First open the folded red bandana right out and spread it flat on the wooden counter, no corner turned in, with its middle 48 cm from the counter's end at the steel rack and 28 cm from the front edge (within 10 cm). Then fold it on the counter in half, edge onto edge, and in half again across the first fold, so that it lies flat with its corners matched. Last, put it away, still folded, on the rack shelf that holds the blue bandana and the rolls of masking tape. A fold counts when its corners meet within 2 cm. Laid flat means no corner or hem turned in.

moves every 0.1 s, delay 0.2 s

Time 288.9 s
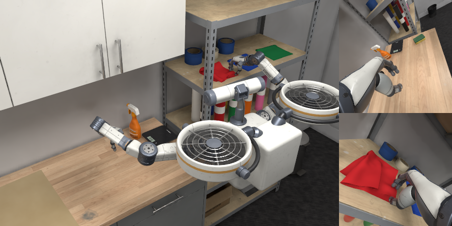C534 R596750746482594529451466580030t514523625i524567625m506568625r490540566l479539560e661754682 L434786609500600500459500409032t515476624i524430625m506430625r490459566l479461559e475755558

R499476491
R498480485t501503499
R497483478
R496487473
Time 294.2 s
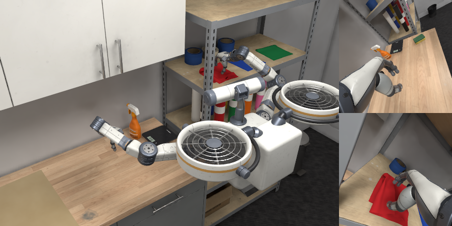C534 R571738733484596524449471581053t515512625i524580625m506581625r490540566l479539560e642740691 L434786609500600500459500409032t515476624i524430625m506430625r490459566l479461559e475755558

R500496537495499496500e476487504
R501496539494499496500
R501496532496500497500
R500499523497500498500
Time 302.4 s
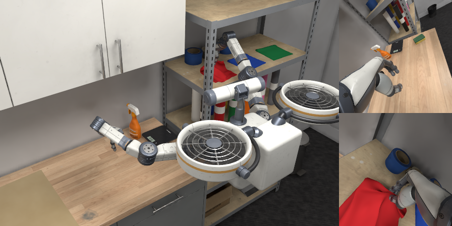C534 R566744763500600501444499583000t516529624i525544624m507545625r490543556l478542551e605731693 L434786609500600500459500409032t515476624i524430625m506430625r490459566l479461559e475755558

R499511503
R498512503
R499510502
R499506501
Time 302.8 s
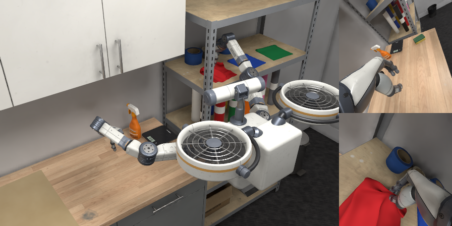C534 R565748764500600501444500583000t516529624i524544624m507545625r490543556l478542551e608734695 L434786609500600500459500409032t515476624i524430625m506430625r490459566l479461559e475755558

hold
hold
hold
R500500501t501519494i496495497m498493495r500500501l500500501
R499500502t500511497i499503500m499504498r500498504
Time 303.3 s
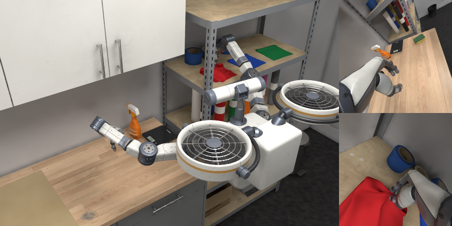C534 R565750764500600501444499583000t516529624i524544624m507545625r490543556l478542551e609735695 L434786609500600500459500409032t515476624i524430625m506430625r490459566l479461559e475755558

R498500502502500501500t499501500i500516502m500516501r500496505l501498504
R498500502505500503500t499496501i501518501m500520502r500498508l501498507
R499500504508500506500t499492501i499519500m500519501r500499506
R498498505511500508500t500494501i499512500m499510500r500500504
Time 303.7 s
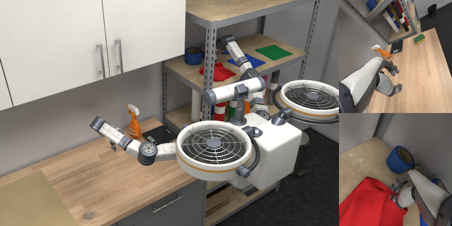C534 R564750765498600504444496583012t515531623i524557625m507559625r490540561l479540555e611736696 L434786609500600500459500409032t515476624i524430625m506430625r490459566l479461559e475755558

R496498506512500508500t500498500i500506500r500500502l500500502
R494498508512500509500m500499500
R493498510512500509500m500499500
R493497509512500508500i500499500e515508500
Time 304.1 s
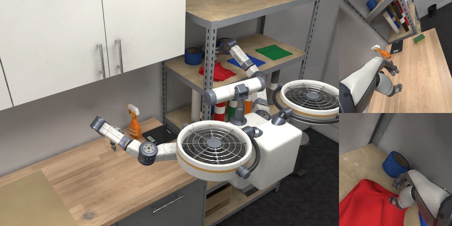C534 R562749769486597521446475580028t515525624i524568625m506568625r490540566l479539559e622743698 L434786609500600500459500409032t515476624i524430625m506430625r490459566l479461559e475755558

R494494508509500506500
R495489506507499505500
R497481503
R502474499
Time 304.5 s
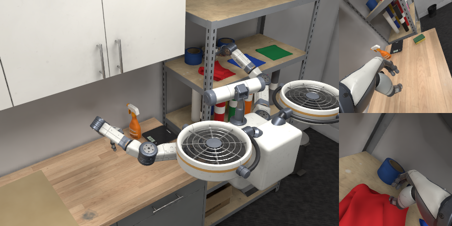C534 R559746772477591534448458575027t515526624i524568625m506568625r490540566l478539559e626745698 L434786609500600500459500409032t515476624i524430625m506430625r490459566l479461559e475755558

R510472489
R519476479498500499500
R528485473495500497500
R533492470493500495500
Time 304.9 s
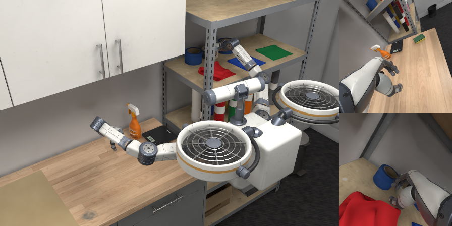C534 R563735768476591534448459575027t515526624i524567625m506568625r490540566l478539559e627740696 L434786609500600500459500409032t515476624i524430625m506430625r490459566l479461559e475755558

R536498469491500493500
R536502469490499493500e524497490
R537503468490499494500
R536503469491499494500
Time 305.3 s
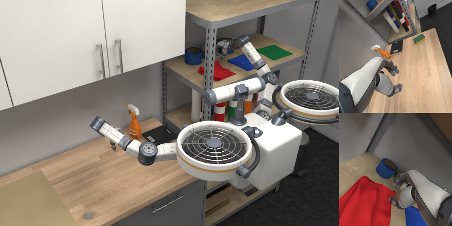C534 R578733755484596523445472579027t515526624i524567625m506568625r490540566l478539559e637739693 L434786609500600500459500409032t515476624i524430625m506430625r490459566l479461559e475755558

R529502475492499494500
R520501483494499496500
R511501491
R504501497
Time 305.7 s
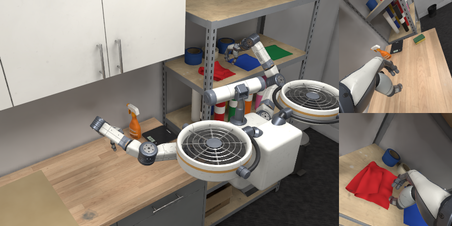C534 R591734743491599513443484580027t515526624i524567625m506568625r490540566l478539559e644740690 L434786609500600500459500409032t515476624i524430625m506430625r490459566l479461559e475755558

R500501499499500499500
hold
hold
R500505504499500499500t500493500i500507500m500507500
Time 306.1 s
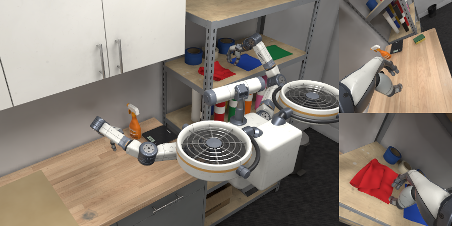C534 R592735742492599512442486581027t515526624i524567625m506568625r490540566l478539559e644740690 L434786609500600500459500409032t515476624i524430625m506430625r490459566l479461559e475755558

R499512508497500498500
R498519512495500497500
R497525514495500496500
R498527512496500497500
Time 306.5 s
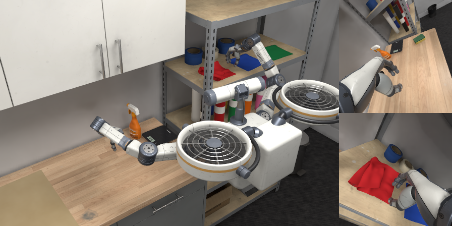C534 R592739745495600507442491581040t515519624i524574625m506574625r490540566l478539559e643741691 L434786609500600500459500409032t515476624i524430625m506430625r490459566l479461559e475755558

R499526509
R500520505499500499500
R500514502
R500507500
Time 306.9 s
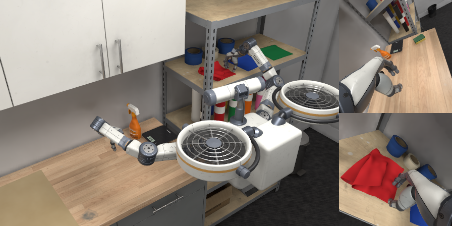C534 R591750749498600503442496581041t515519624i524574625m506575625r490540566l478539559e643745692 L434786609500600500459500409032t515476624i524430625m506430625r490459566l479461559e475755558

R500502500
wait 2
R500500500
R500501500
R500502500
R500502500
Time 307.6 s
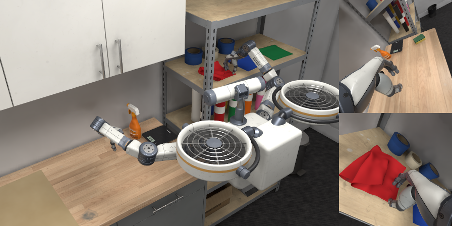C534 R591752749498600503442496581041t515519624i524574625m506575625r490540566l478539559e644746692 L434786609500600500459500409032t515476624i524430625m506430625r490459566l479461559e475755558

R500502500
R500502500
R500502500
hold
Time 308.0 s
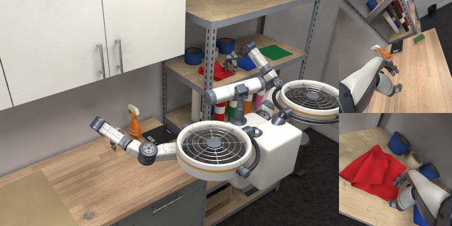C534 R591753749498600503442496581041t515519624i524574625m506575625r490540566l478539559e644746692 L434786609500600500459500409032t515476624i524430625m506430625r490459566l479461559e475755558

hold
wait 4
R499501501
R499502502
R499503502
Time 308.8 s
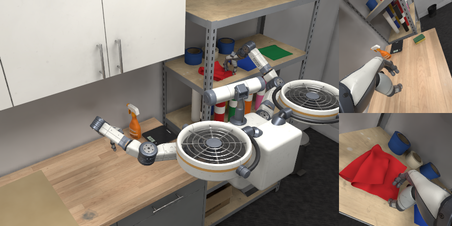C534 R591753749498600503442496581041t515519624i524574625m506575625r490540566l478539559e645746692 L434786609500600500459500409032t515476624i524430625m506430625r490459566l479461559e475755558

hold
hold
Rt500501501i500501501
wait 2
Rt501501500
hold
Rt501502500
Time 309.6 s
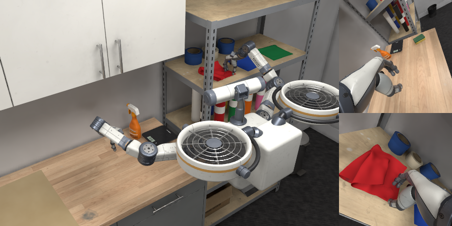C534 R591753750498600503442496581041t515519625i524575626m506575625r490540566l478539559e644746692 L434786609500600500459500409032t515476624i524430625m506430625r490459566l479461559e475755558

Ri499500500
Rt501508500i500492500m500493500
Rt500513500i500488500m500488501
Rt500509500i500494500m500492501
Rt501511497i499494498m500496498r500500499
R501503500t502519494i499488497m500492496r500500497l500500497
Rt502521493i499487497m500490496l501500497
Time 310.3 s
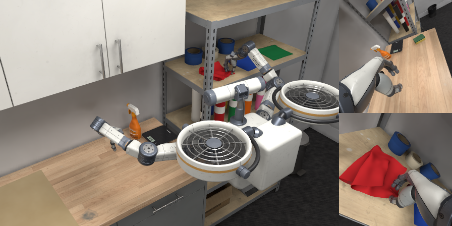C534 R591753750498600503442496581022t515529625i524567626m506565626r490540566l478539559e644746692 L434786609500600500459500409032t515476624i524430625m506430625r490459566l479461559e475755558

Rt501516494i499489497r500500497
Rt501508497r500500497l501501498
R501502499t500505499i499496499m500498500l501501498
R502502498t500501500i500498500m500500501r500500497l500500498
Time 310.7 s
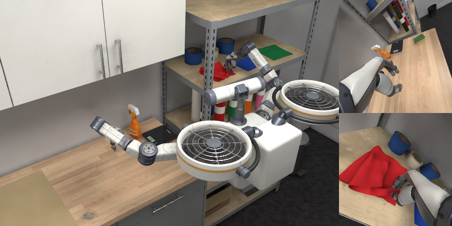C534 R591754750498600503442496581000t516543620i523557623m506558622r490540562l479540556e644747692 L434786609500600500459500409032t515476624i524430625m506430625r490459566l479461559e475755558

R502502498t500499501i500499500m500501501r500500497l500500498
R502503498t499497502i500498500l500500498
R502503498t499496502i500499500r500501498l500501498
R502503498t499495502i500500501m500502501r500502500l500501500
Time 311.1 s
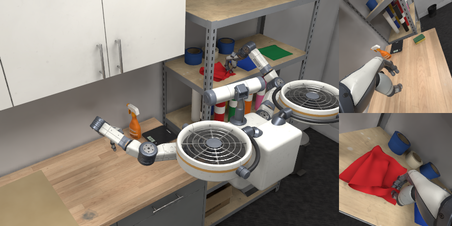C534 R592754749498600504442496581001t516542621i523558624m506558624r490540559l479540553e646747692 L434786609500600500459500409032t515476624i524430625m506430625r490459566l479461559e475755558

R502503497l500500501
R502503497t500497501r500500503l500499503
R502503498t500497501
Rr500499503l501499503
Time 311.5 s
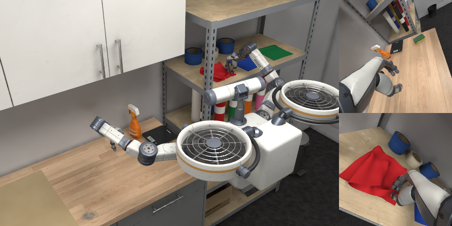C534 R592753748498600504442495581007t515537623i523558625m506560624r490542559l478540554e646747691 L434786609500600500459500409032t515476624i524430625m506430625r490459566l479461559e475755558

Rr500500503
Ri500501500l500500502
Rr500500502
R501502500l500500501
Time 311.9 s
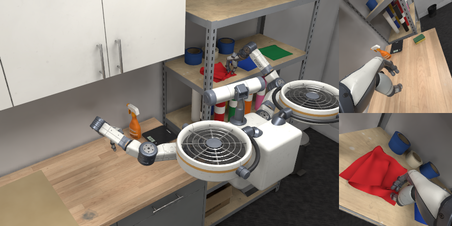C534 R592753747498600504442496581008t515537624i523558625m506560625r490541563l479539557e647747691 L434786609500600500459500409032t515476624i524430625m506430625r490459566l479461559e475755558

R501498500t500498501
R501492500r500500501l501500501
R500483500
R500477499t500496500i501504501m500502501r500500502l500500502
R501477498500497500500
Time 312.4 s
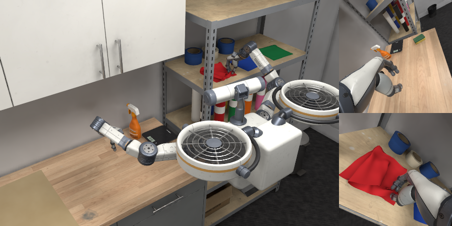C534 R593751748498600503442497581010t515535624i523559625m506560625r491541564l479539558e645745692 L434786609500600500459500409032t515476624i524430625m506430625r490459566l479461559e475755558

R503484498500496500500t500497500
R502493499i500501500
hold
hold
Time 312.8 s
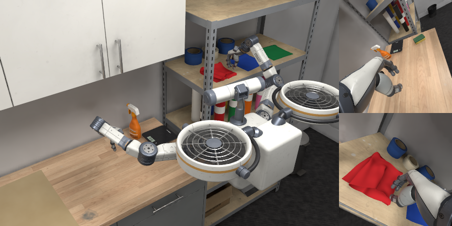C534 R593743747498600503439496579016t515531624i524562626m506562625r490541566l479539560e642742692 L434786609500600500459500409032t515476624i524430625m506430625r490459566l479461559e475755558

R498499496503500502500t500495500i500505500m500505500
R496498491507500505500
R495497485510501508500
R493496482513501510500m500502500
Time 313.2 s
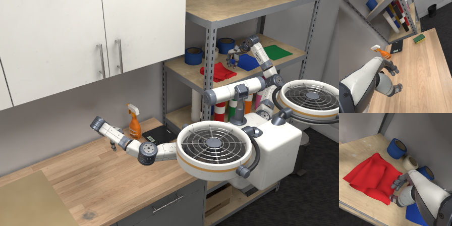C534 R593743746496600506439493579020t515529624i524565626m506564625r490541566l479539560e645744691 L434786609500600500459500409032t515476624i524430625m506430625r490459566l479461559e475755558

R491496480514501511500
R491496480514501511500
R492496480514501511500
R492497480514501511500
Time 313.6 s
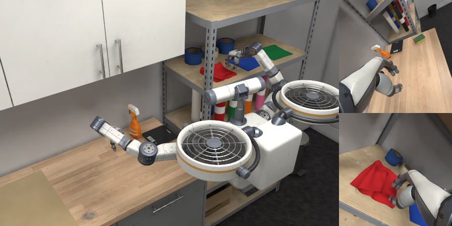C534 R589741739482595526444468576026t515526624i524567626m506567625r490541566l479539560e655751686 L434786609500600500459500409032t515476624i524430625m506430625r490459566l479461559e475755558

R492498481514501511500
R491501482514500510500
R490509482511500507500
R488517483506500505500
